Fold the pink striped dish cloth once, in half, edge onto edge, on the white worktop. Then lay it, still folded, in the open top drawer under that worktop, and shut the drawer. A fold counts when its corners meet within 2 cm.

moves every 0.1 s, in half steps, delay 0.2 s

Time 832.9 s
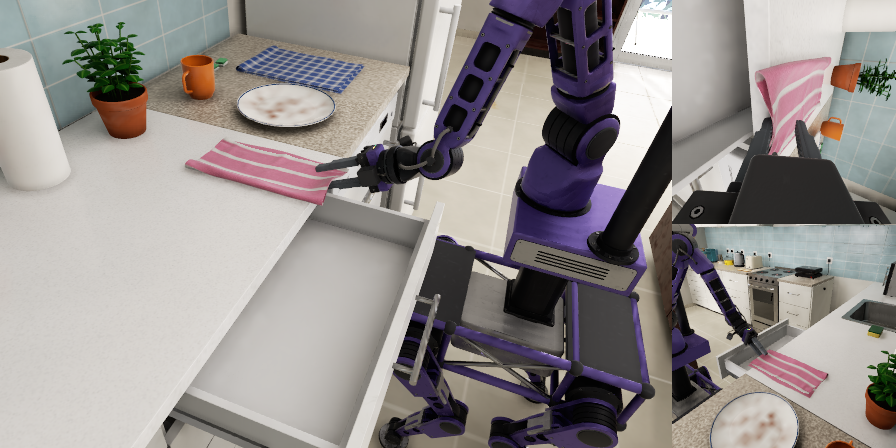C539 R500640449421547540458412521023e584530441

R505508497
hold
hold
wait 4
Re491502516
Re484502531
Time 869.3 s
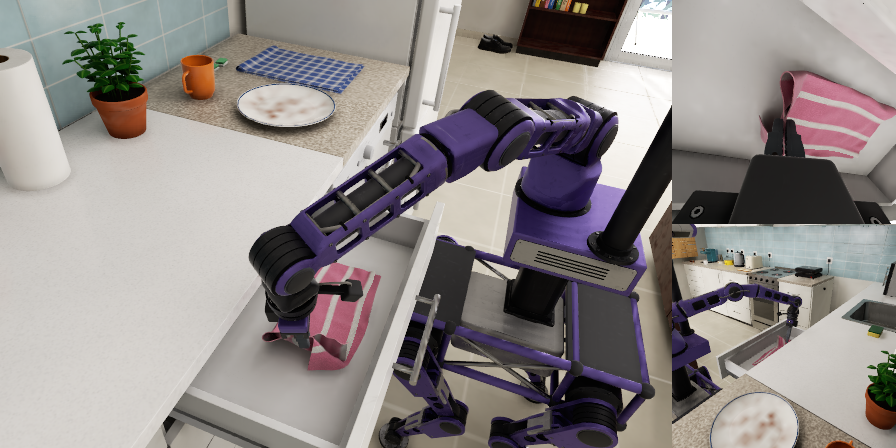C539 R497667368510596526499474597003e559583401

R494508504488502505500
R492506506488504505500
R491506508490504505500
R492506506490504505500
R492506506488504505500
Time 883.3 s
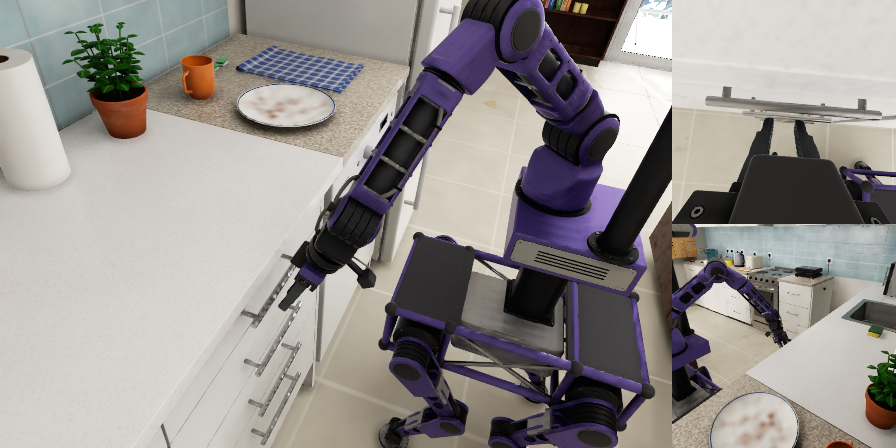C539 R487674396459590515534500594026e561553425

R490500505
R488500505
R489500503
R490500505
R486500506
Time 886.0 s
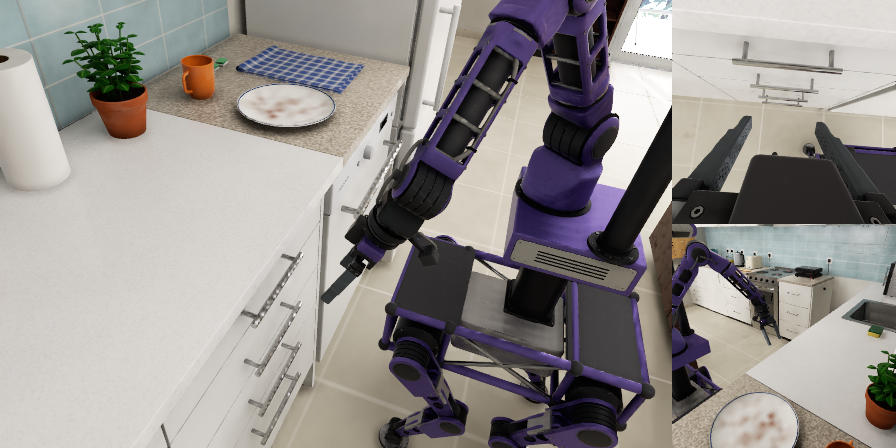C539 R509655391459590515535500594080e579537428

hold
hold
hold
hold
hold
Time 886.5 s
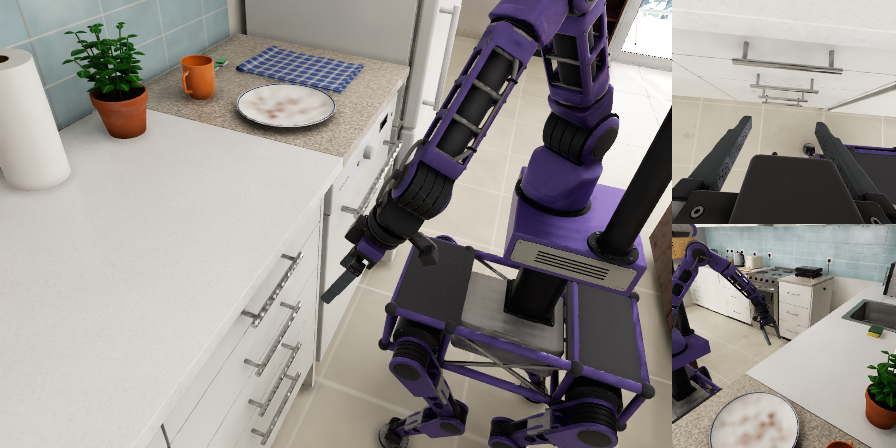C539 R509655391459590515535500594080e579537428

done
